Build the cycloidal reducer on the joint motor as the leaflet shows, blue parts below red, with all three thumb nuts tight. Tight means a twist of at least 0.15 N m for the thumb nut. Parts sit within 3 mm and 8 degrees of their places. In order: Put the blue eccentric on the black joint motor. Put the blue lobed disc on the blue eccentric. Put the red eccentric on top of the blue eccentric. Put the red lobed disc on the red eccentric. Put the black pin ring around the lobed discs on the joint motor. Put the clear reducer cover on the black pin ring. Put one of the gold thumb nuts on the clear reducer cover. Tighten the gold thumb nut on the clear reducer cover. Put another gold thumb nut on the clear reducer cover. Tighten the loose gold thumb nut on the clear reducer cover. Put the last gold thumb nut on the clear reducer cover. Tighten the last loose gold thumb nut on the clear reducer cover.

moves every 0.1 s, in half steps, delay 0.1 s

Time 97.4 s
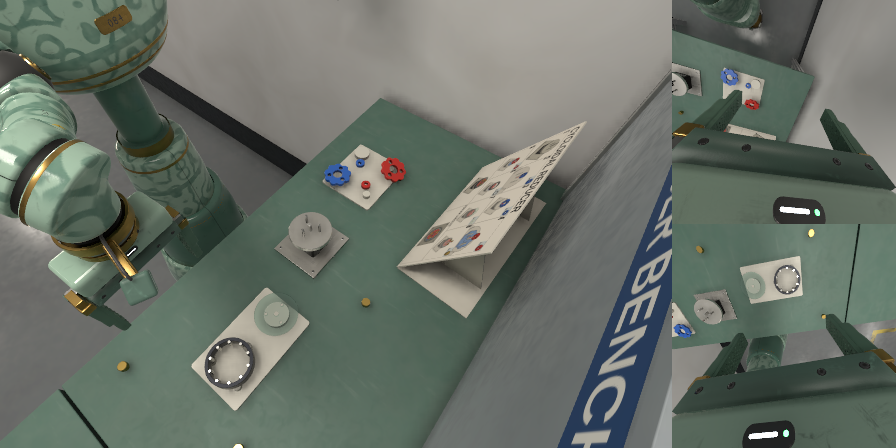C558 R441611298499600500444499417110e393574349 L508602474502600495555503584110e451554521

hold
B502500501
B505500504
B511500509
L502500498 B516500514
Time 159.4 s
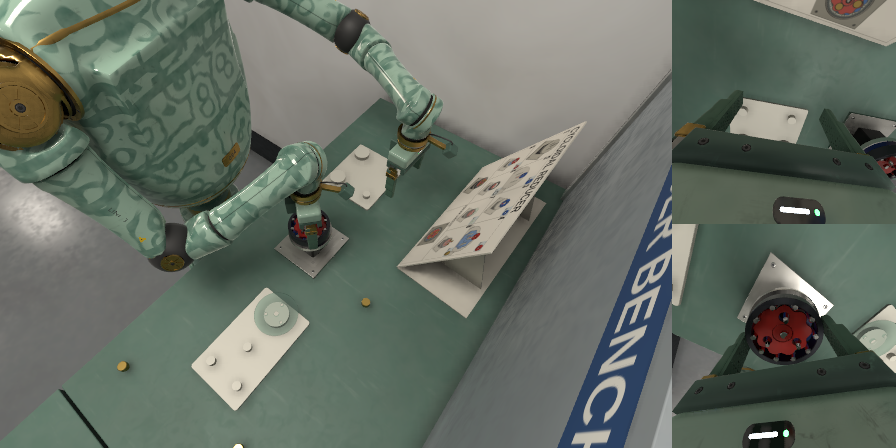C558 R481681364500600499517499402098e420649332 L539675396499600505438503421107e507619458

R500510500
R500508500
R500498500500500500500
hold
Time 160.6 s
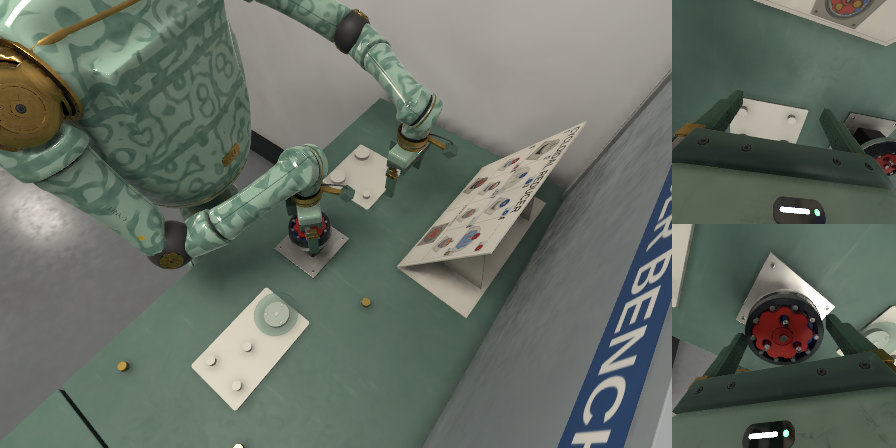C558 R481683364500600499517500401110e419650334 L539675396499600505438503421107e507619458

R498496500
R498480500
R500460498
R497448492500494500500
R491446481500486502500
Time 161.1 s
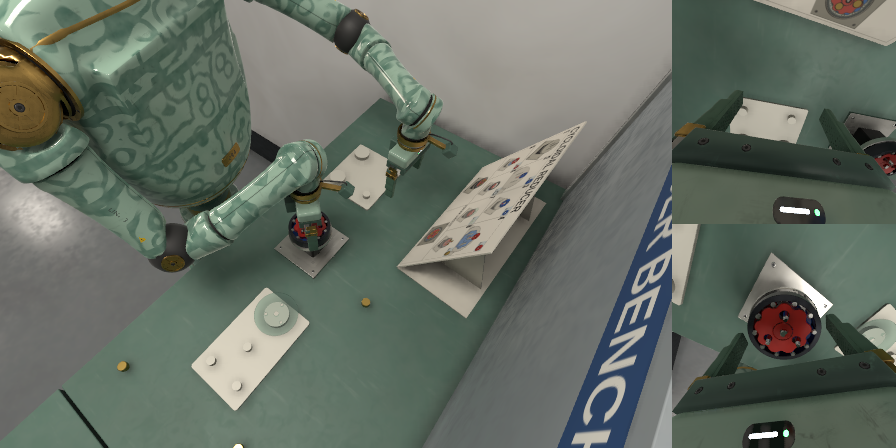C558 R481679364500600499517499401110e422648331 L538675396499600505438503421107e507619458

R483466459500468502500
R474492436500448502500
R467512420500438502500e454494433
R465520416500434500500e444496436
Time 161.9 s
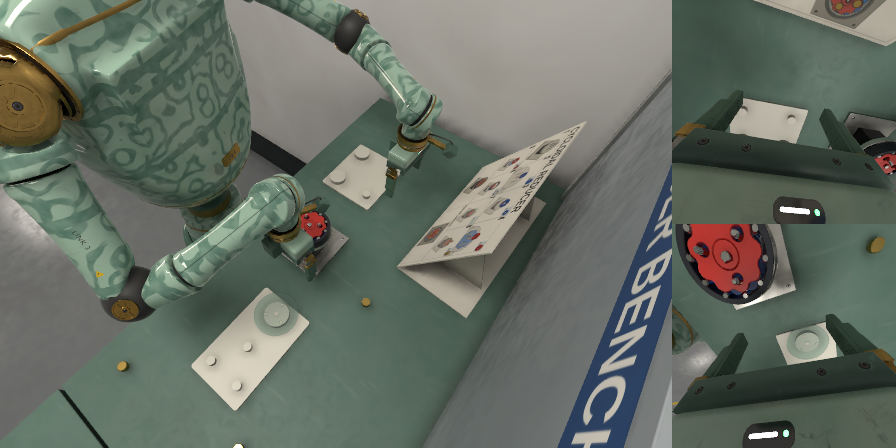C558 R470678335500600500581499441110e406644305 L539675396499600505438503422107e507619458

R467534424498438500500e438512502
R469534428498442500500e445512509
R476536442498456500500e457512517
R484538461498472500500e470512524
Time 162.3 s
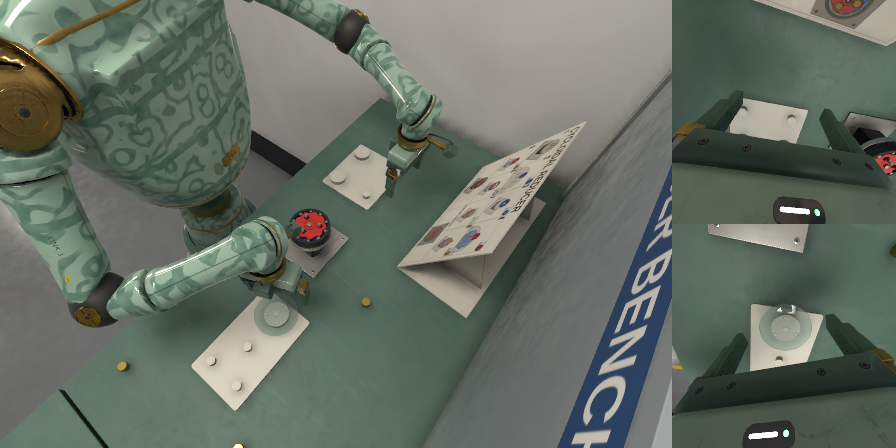C558 R464684320501600500597499477110e397646306 L538675396499600505438503421107e507619458

R491526481498486500500e485508519
Re496504508
hold
hold
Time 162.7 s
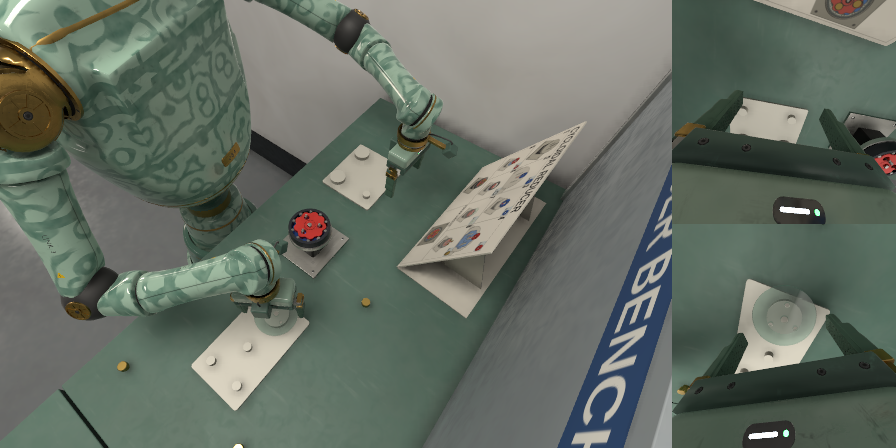C558 R461690314500600500600499491110e392647309 L538675396499600505438503421107e507619458

hold
hold
R500512504e499510520
R500526506e498518538
R498528506e495516540
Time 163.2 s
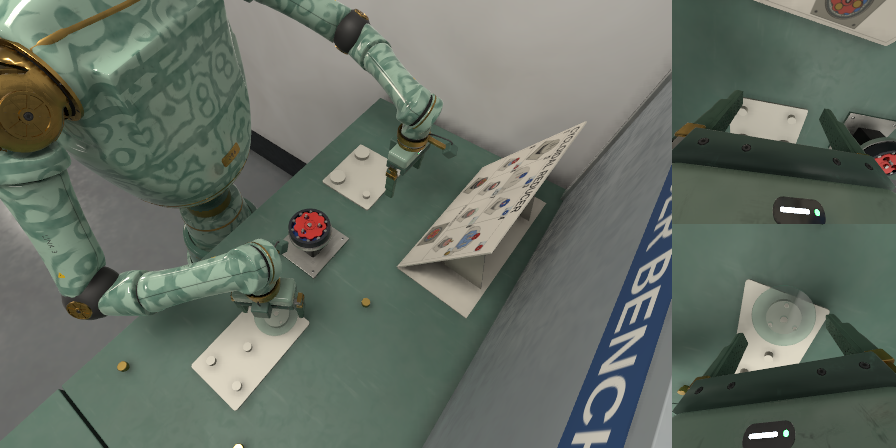C558 R462691315501600500600499491110e392648310 L539675396499600505438503422107e507619458

R498524502e496512534
R498520500e498510528
R500516500e500508524
R500508500e501504514
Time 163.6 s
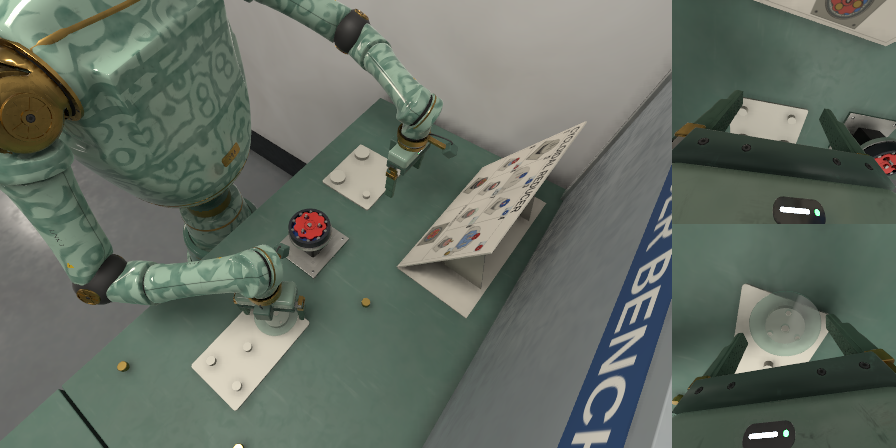C558 R461696315500600500600499491110e392651318 L538675396499600505438503421107e507619458

hold
hold
R500500500500500500478
hold
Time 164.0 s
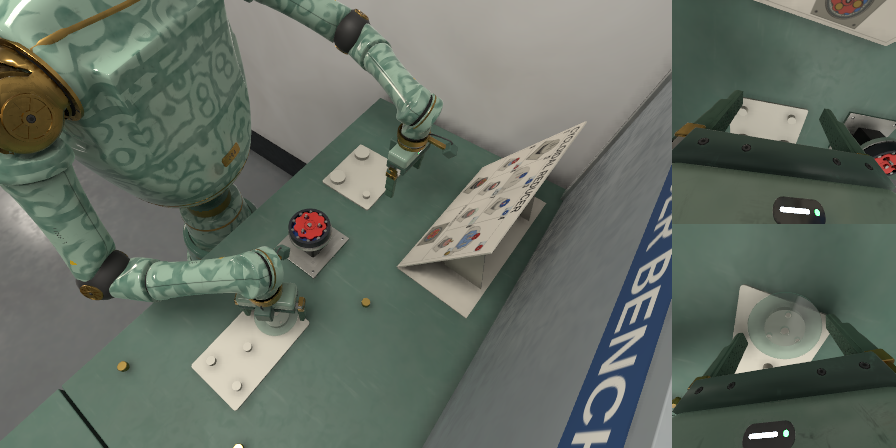C558 R461697315501600500600499491110e392652320 L539675396499600505438503421107e507619458

R500498500
hold
hold
hold
R502478506500496500500e504498496
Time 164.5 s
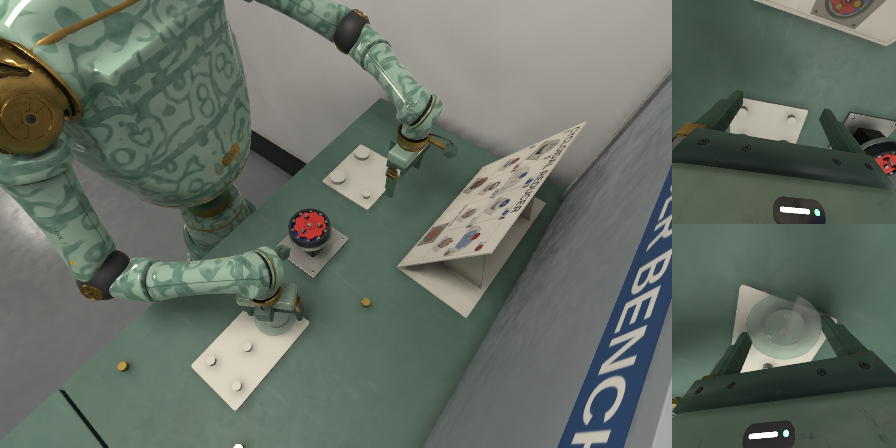C558 R461697315500600500600499491097e392652320 L538675396499600505438503422107e507619458

R503456514500492500500e511496491
R510442533500484500500
R519438549500474500500
R524438562500466502500
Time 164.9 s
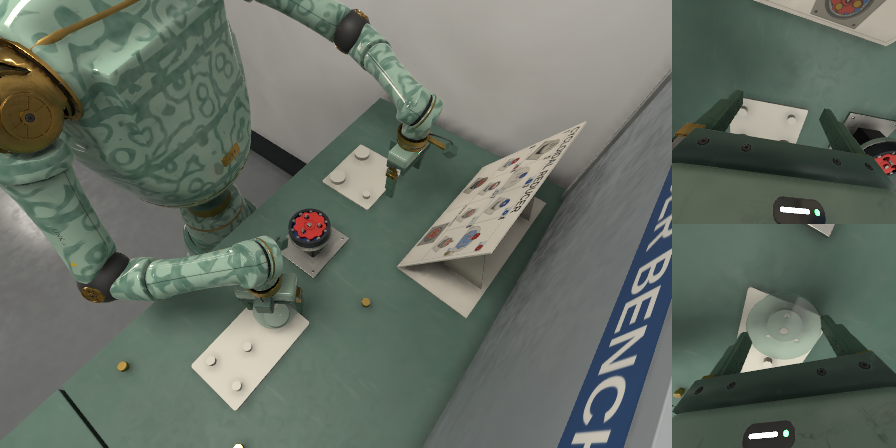C558 R462690318501600499600499497097e394651317 L538675396499600505438503422107e507619458

R528440568502462502500
R528442570502462500500
R527446572502460500500
R527458574502460500500
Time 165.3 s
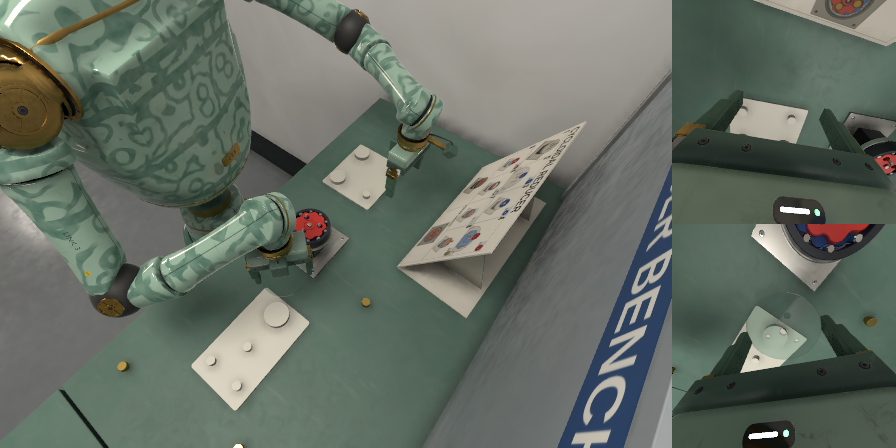C558 R468677331501600499597500523097e406646309 L539675396499600505438503422107e507619458

R529472572502462500500
R529480572502462500500
R528482570500462500500
R526486566500464500500
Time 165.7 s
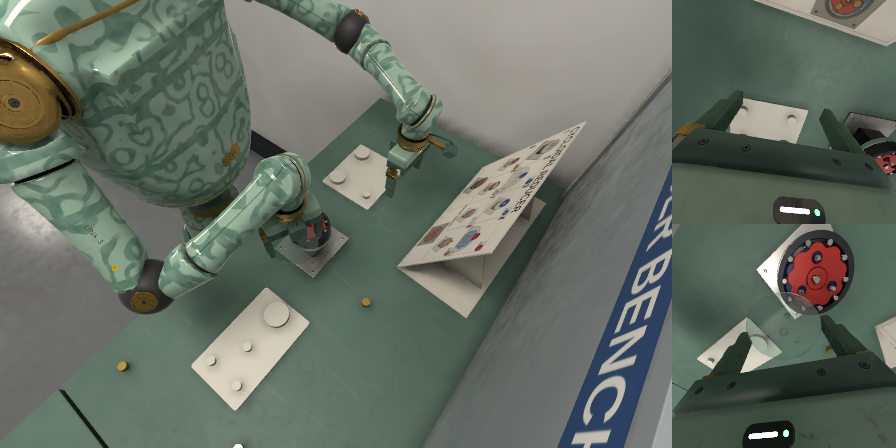C558 R475671346500600500587500549097e420642310 L539675396499600505438503422107e507619458

R522492562502468498500
R517504549502474498500e526498528
R512514533500482500500
R507518514500492500500
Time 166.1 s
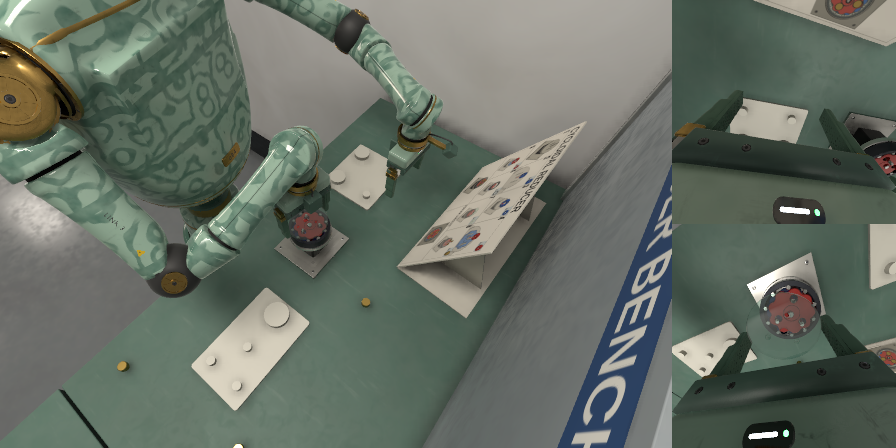C558 R480670358500600500573500568097e429640316 L539675396499600505438503422107e507619458

R502516504
R500512500
R500506500
R500504500
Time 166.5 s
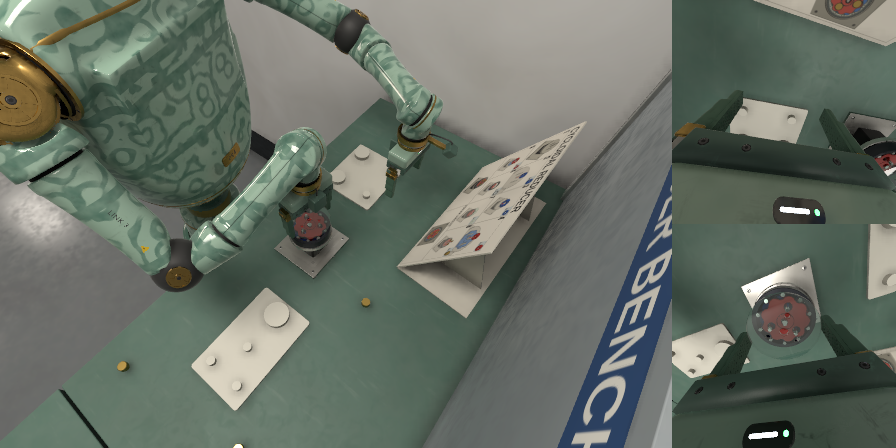C558 R481673360500600500571500571097e429642319 L539675396499600505438503422107e507619458

hold
hold
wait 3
R498502502
R498506502
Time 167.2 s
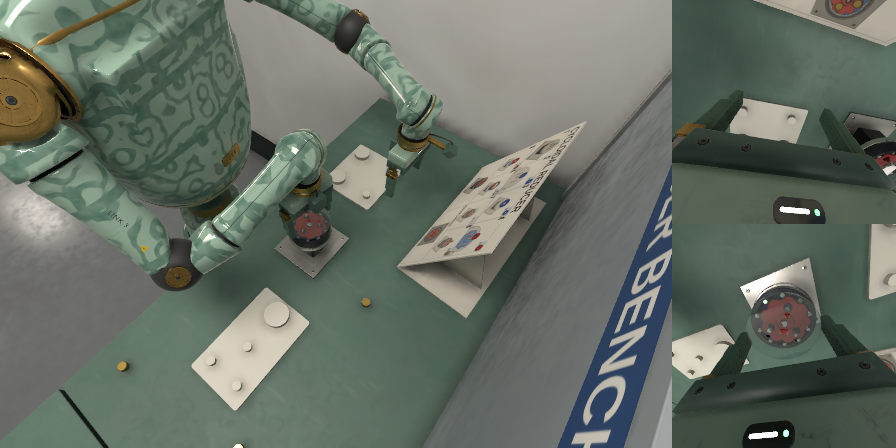C558 R481674360500600500571500570097e428642320 L539675396499600505438503421107e507619458

R498508502
R500508500
R500508500
R498506500
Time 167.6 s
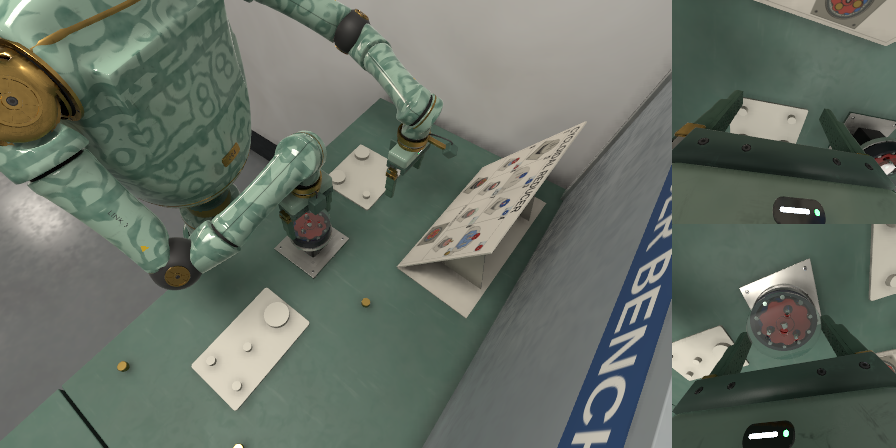C558 R481675360500600500571500570097e427643321 L539675396499600505438503422107e507619458

R498506500
R498506500
R500506500
R500506500
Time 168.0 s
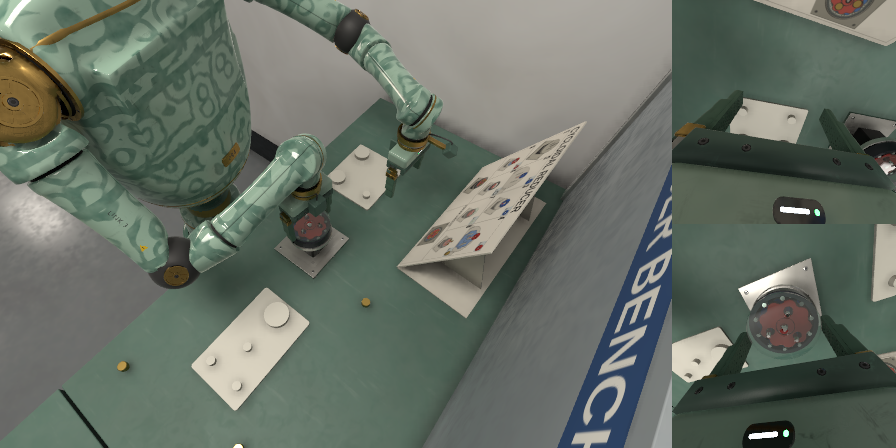C558 R481677360500600500571500570097e426644321 L539675396499600505438503422107e507619458

R500508502
R500510502
hold
R500498500
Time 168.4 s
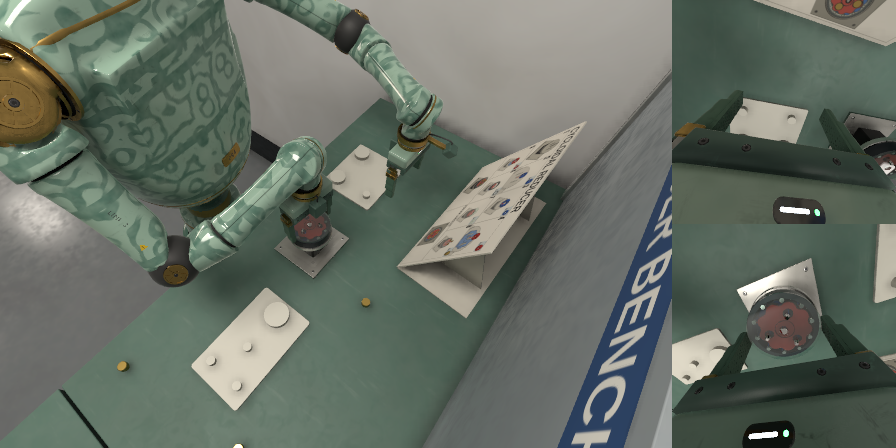C558 R481679360500600500571500570097e425645323 L539675396499600505438503422107e507619458

hold
hold
hold
hold
hold
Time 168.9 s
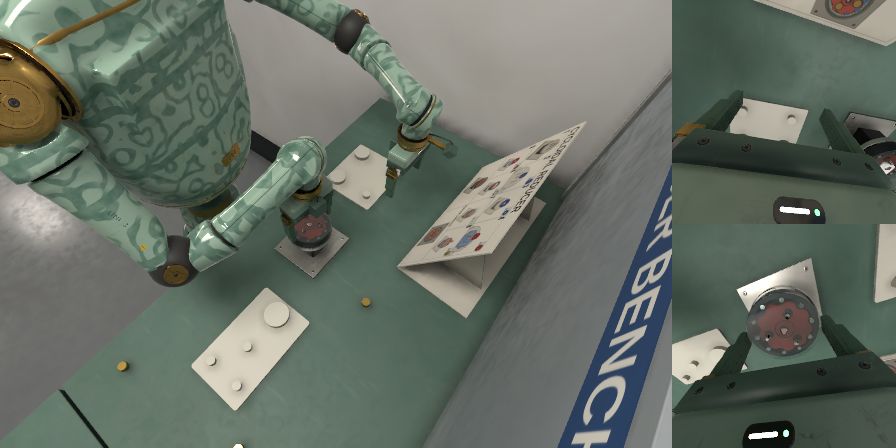C558 R481679360500600500571500570097e425645323 L539675396499600505438503422107e507619458

R498500500500500500514
hold
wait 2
R500498500
R502482500
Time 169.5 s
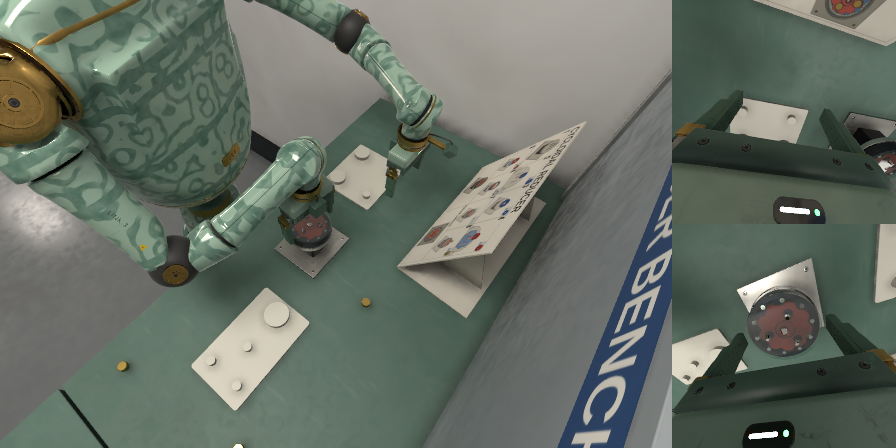C558 R481679360500600500571500570110e425645323 L539675396499600505438503422107e507619458

R504464496500496500485
R515462481500474500500
R528470462500450500471
R541484447502432500500e520476471
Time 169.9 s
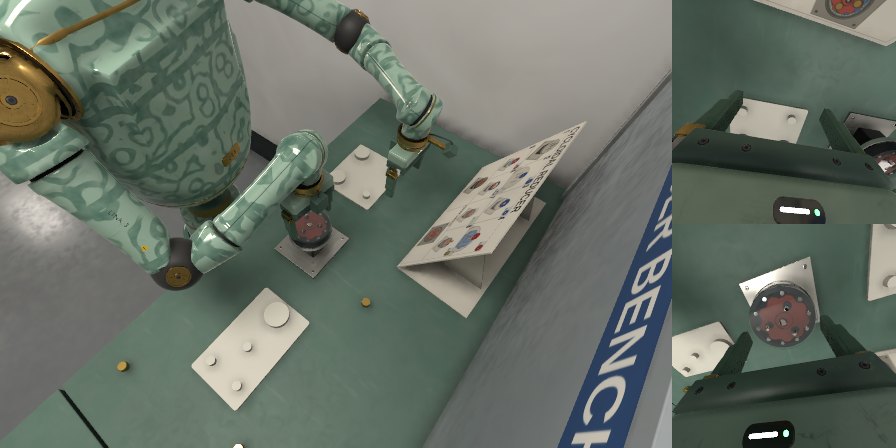C558 R483673357501600500562500579081e431640317 L539675396499600505438503422107e507619458

R548496437502420500483e511486485
R550504437500416500500e508494499
R550508437500416500487e510496507
R550514437500416498500e509500513
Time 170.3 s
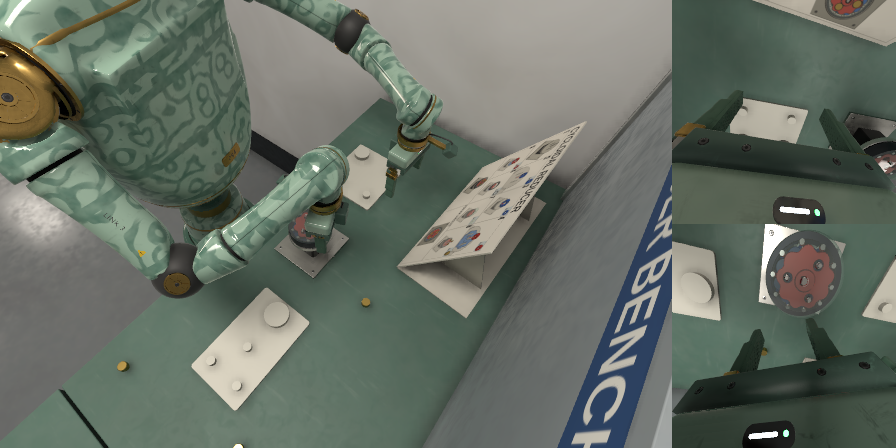C558 R493672346500600501517499599059e432638315 L539675396499600505438503422107e507619458

R550520435500416498495e511500519
R550534437498416498500e514502529
R552548435498416498500e518502539
R548560439500418498500e521500543
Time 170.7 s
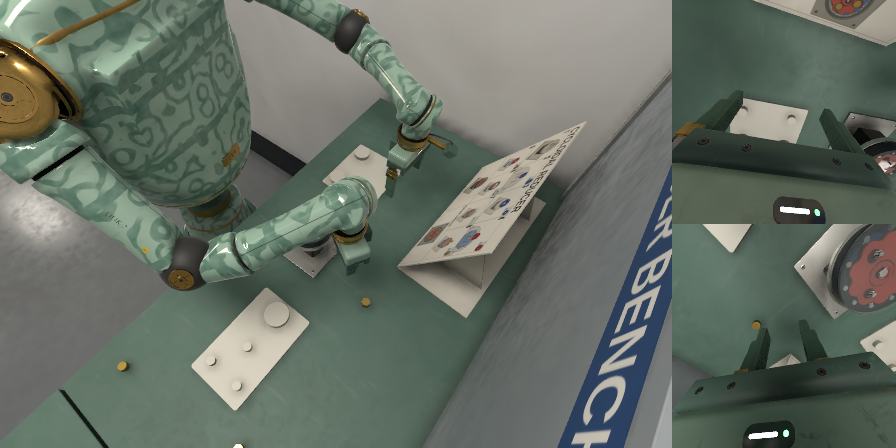C558 R505676333499600501457499590041e435637319 L539675396499600505438503422107e507619458

R542562445498426498500e525494542
R531556460498444498500e522494535
R517546477498466498503e514496529
R507530490498484498500e505500520
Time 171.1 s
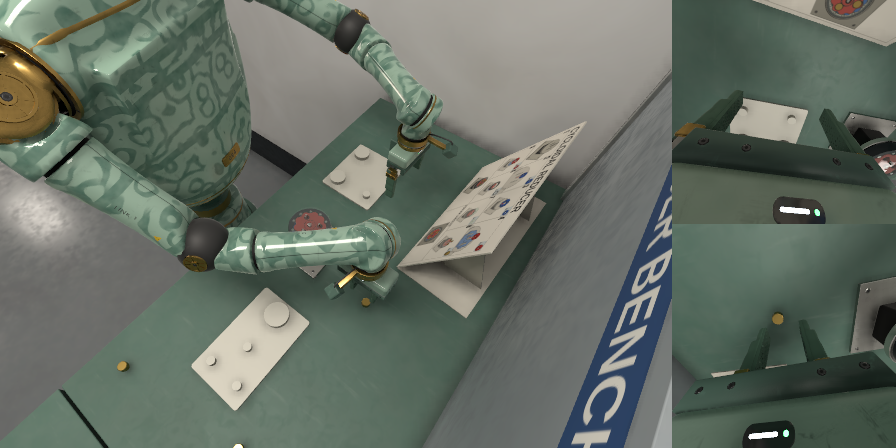C558 R514689322499600501418498557041e441636327 L539675396499600505438503422107e507619458

R500512496498494498497
R498502500
hold
hold
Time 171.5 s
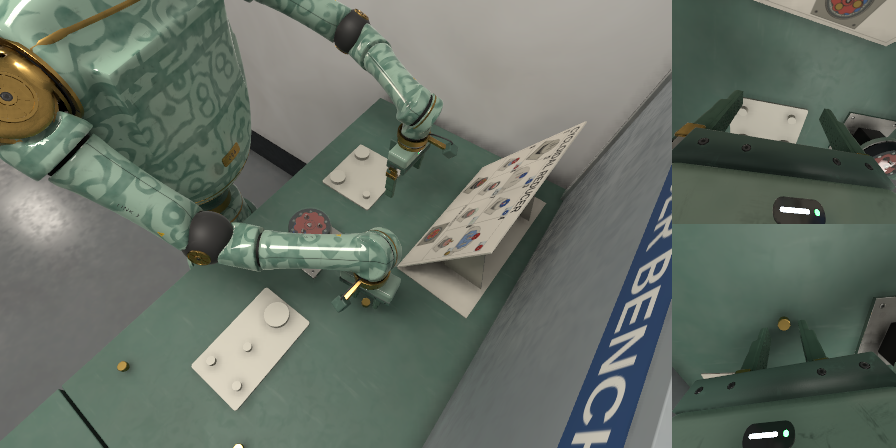C558 R515693321499600501413499550040e441636329 L539675396499600505438503422107e507619458

hold
R500514502
R500530502e506500524
R500532502e506500524
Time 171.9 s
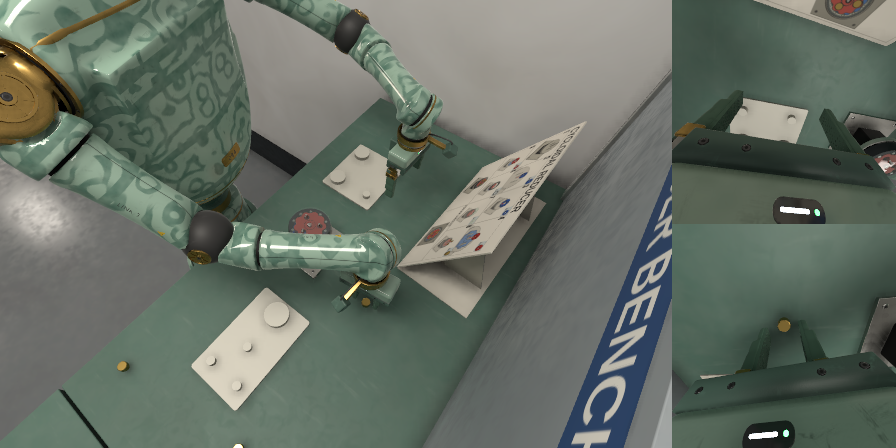C558 R515695321499600501414499550040e441636329 L538675396499600505438503422107e507619458

R500526504
R500520500
R500516500
hold
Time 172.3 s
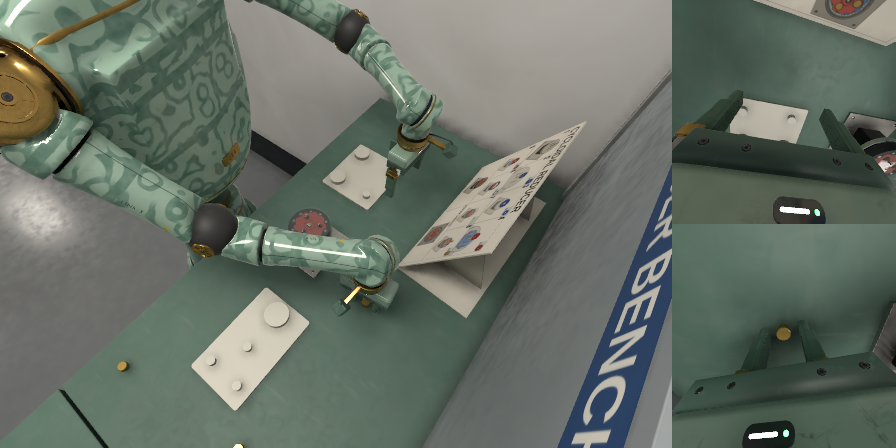C558 R515700321499600501414499550040e443635333 L539675396499600505438503422107e507619458

hold
hold
R498500500500500500470
hold
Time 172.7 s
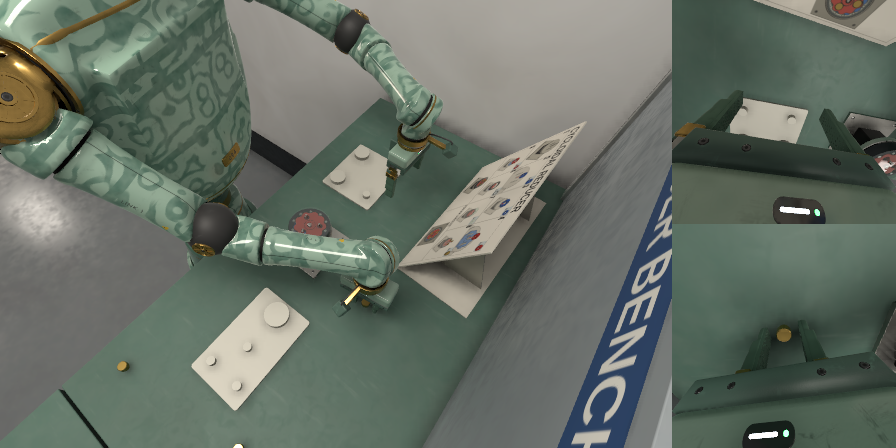C558 R516701322500600501414499550040e443635333 L539675396499600505438503422107e507619458

hold
hold
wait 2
R500480500
R498458502
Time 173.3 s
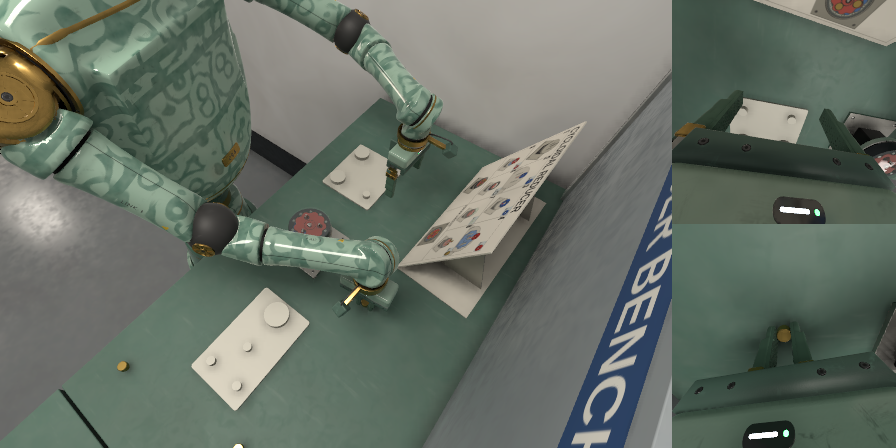C558 R515701322499600501414499550019e443635333 L539675396499600505438503421107e507619458

R491442513500490500500e486512501
R480438527500476500500e480516501
R467440544500458502500e471522490
R456446555500446502500
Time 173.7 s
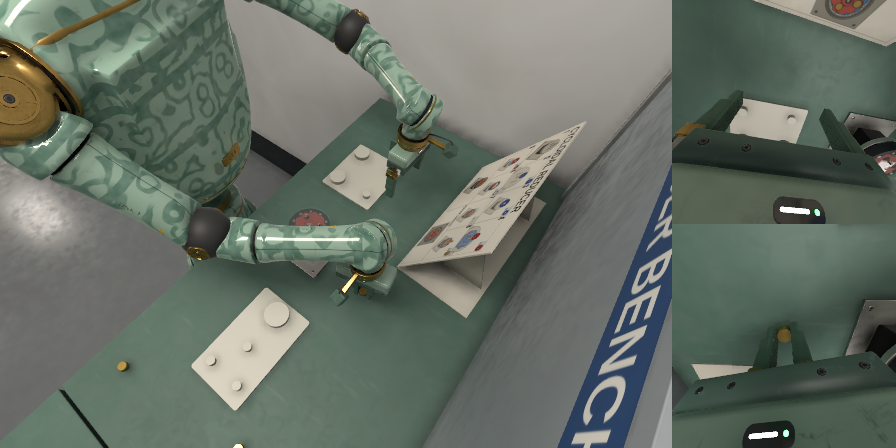C558 R513689325501600500408501540019e439638333 L539675396499600505438503422107e507619458

R452452565502440502500
R452452567502438502500
R452454569502436504500
R452458567502436504500
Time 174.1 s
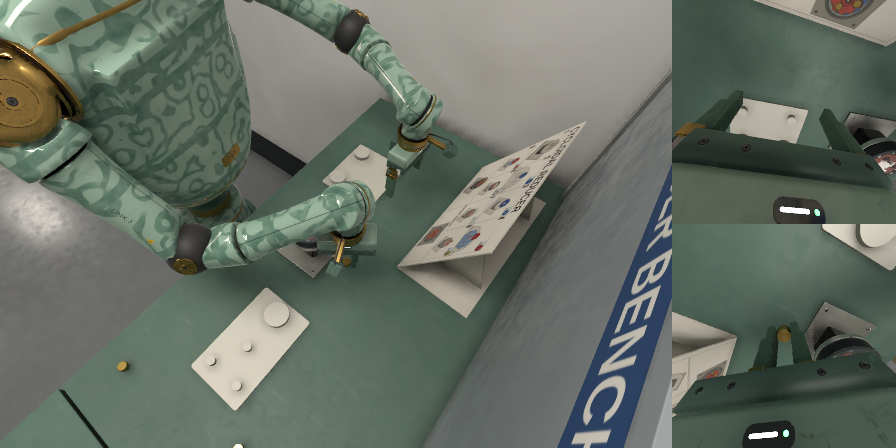C558 R504678339501600500400501498019e433642327 L539675396499600505438503422107e507619458

R450464567502436502500
R450468567502436502500
R450474567500436502500e510482471
R450480563500438502500
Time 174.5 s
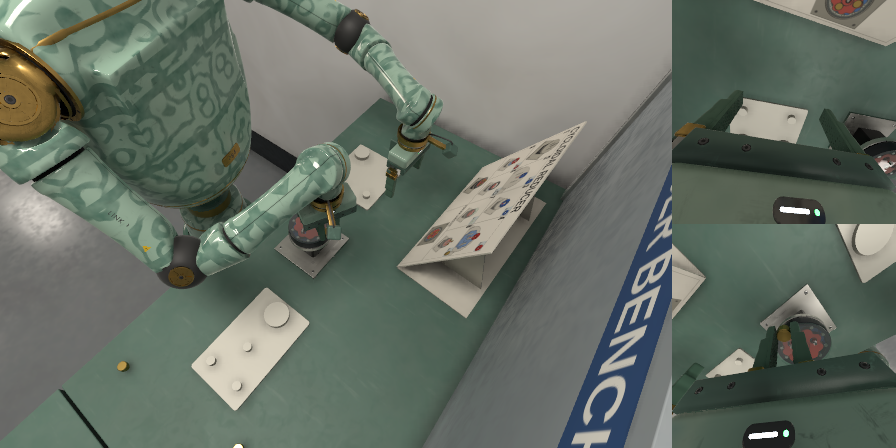C558 R493671354500600500411500454019e432640320 L539675396499600505438503421107e507620458

R452486561500440502500
R454490557502446502500
R465502544502458502500
R476514529500472502500
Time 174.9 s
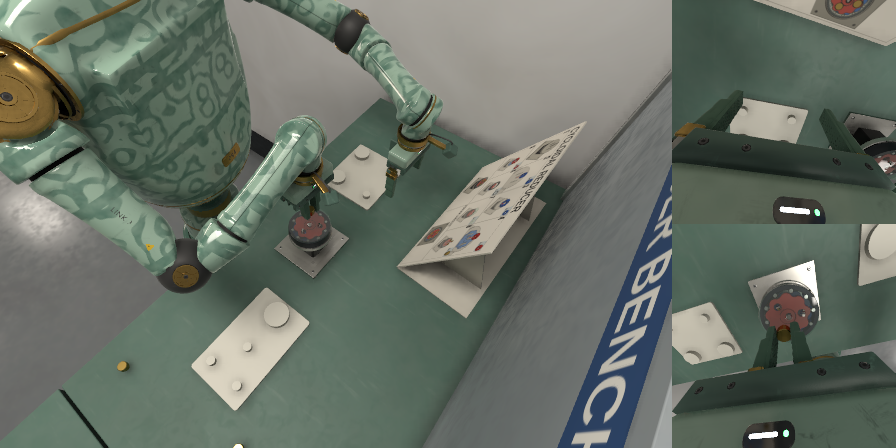C558 R483668367500600500437499422019e434638317 L539675396499600505438503422107e507619458

R487518513500486500500
R494514504
R498512500
R498510500
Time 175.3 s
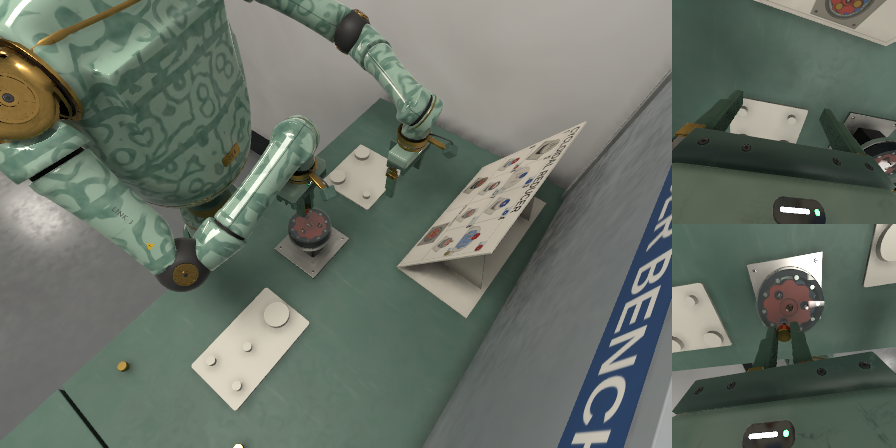C558 R480672369499600500444499417019e432639318 L539675396499600505438503422107e507619458

hold
R500500500
R500498500500498500500
hold
R500500500500500500500
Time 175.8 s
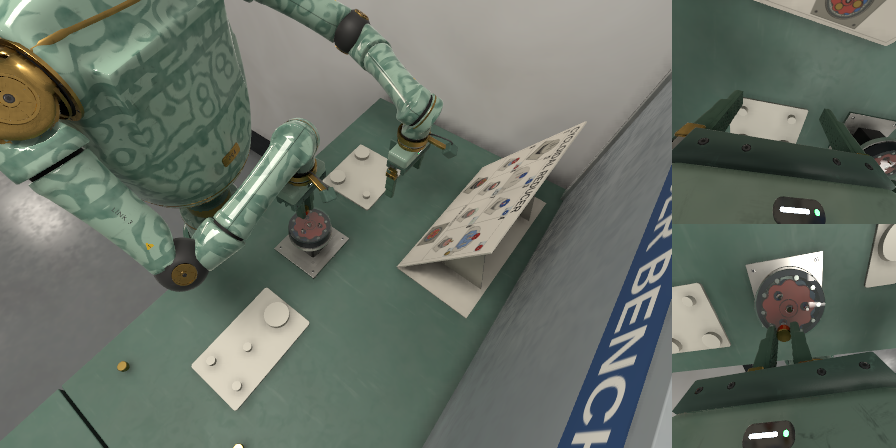C558 R480673369499600500445499417019e431640319 L539675396499600505438503422107e507619458

hold
R500504500
R502508498
R502508498
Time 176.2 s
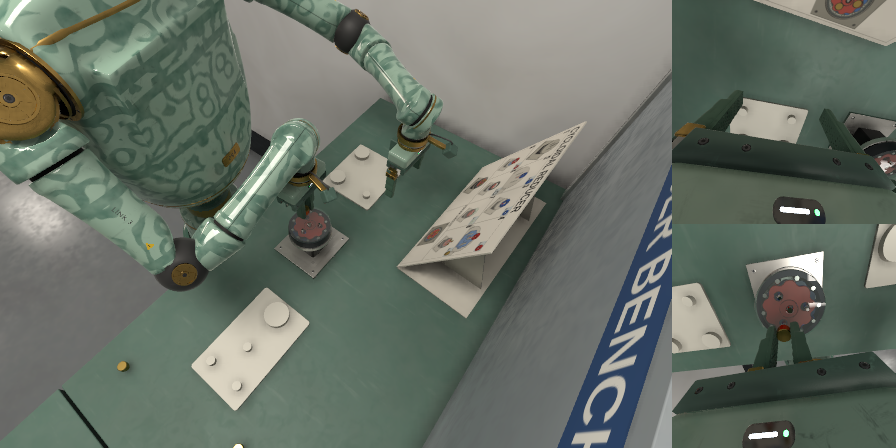C558 R480673369499600500445499417019e431640319 L539675396499600505438503421107e507619458

R500506500
R498506500
R498506500
R500506500
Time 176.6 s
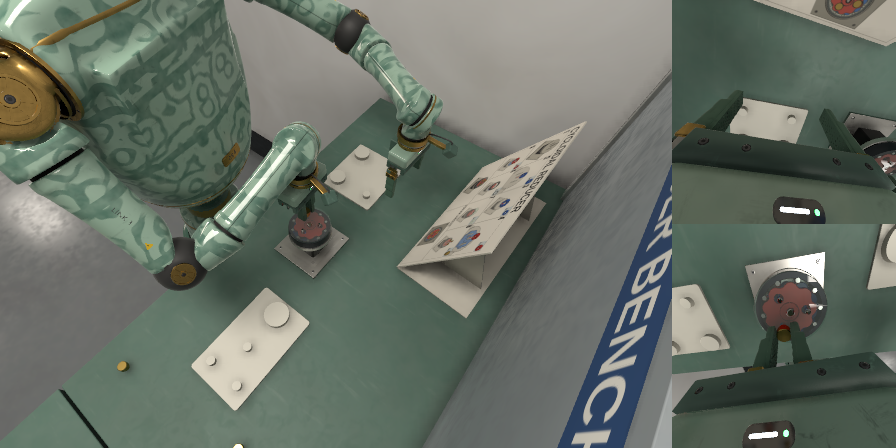C558 R481675369499600500445499417019e430641320 L539675396499600505438503422107e507619458

R500498500
hold
hold
hold
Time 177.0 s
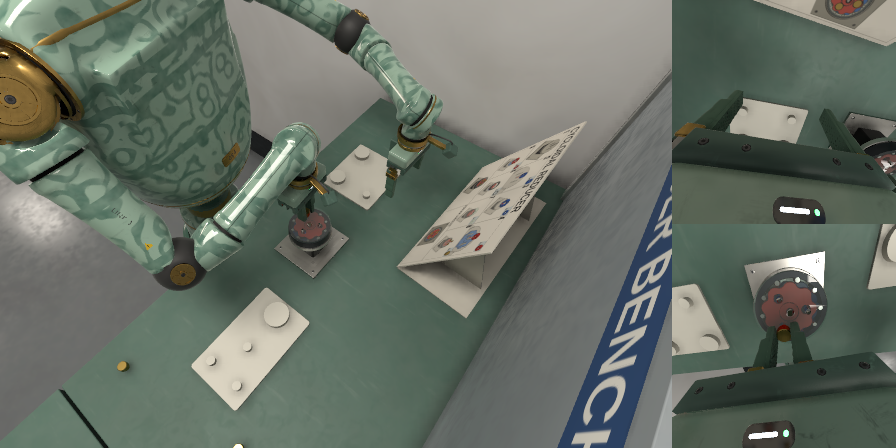C558 R481675369499600500445499417019e430641320 L539675396499600505438503422107e507619458

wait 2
R500500500500548500500
R500500500500596500500
R502500500500616500500
R502500502500618500500
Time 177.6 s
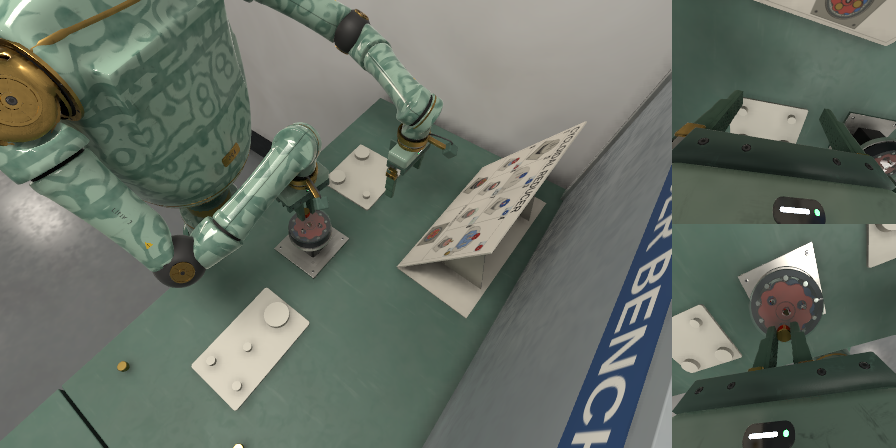C558 R481675369499600500421499439019e428643322 L539675396499600505438503421107e507619458

R502502502500620498500
R502502502500620498500
R502502502500620498500e486512525
R502502502500620498500e493506510
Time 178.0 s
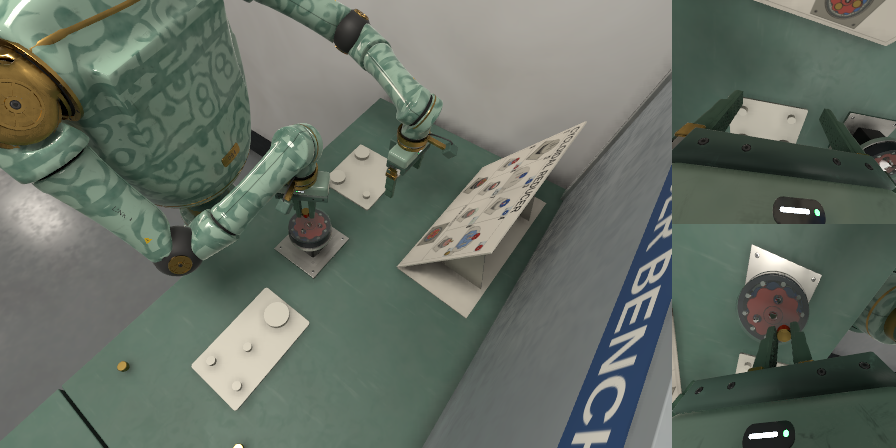C558 R482675367499600500402499520019e425647329 L538675396499600505438503422107e507619458

R502502502500620498500e496502504
R502502502500618498500e496502506
R504502502500618498500e495504510
R504502500500620500500e497504508
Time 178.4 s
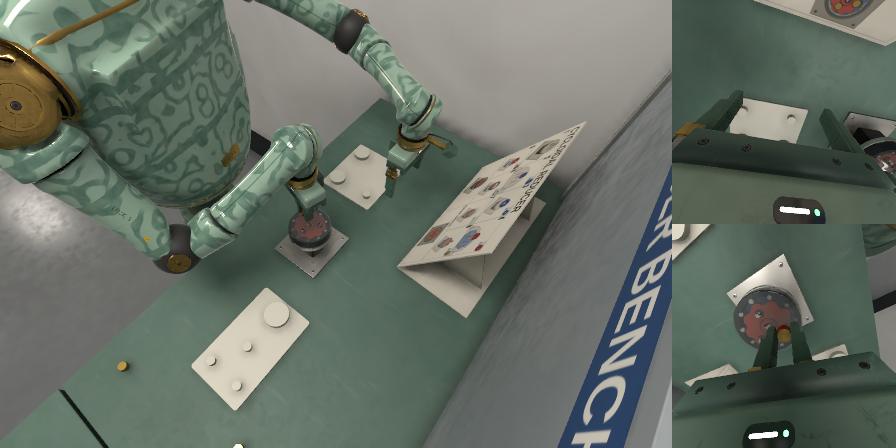C558 R481675366500600501451499587019e424647330 L538675395499600505438503422107e507619458

R504502500500620500500e498502506
R504502500498620500500e498500504
R504502500498620500500e498500502
R504502500498620500500e498502502
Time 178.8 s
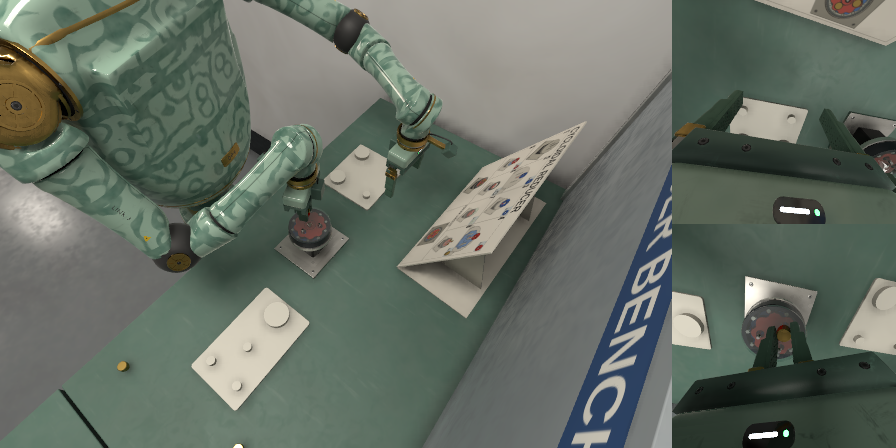C558 R479675365500600501535499594019e424647331 L538675396499600505438503421107e507619458

R502502498498620498500e498502502
R502502498500620498500e498502500
R502500498500620500500e498502500
R500500498500620500500e500500500
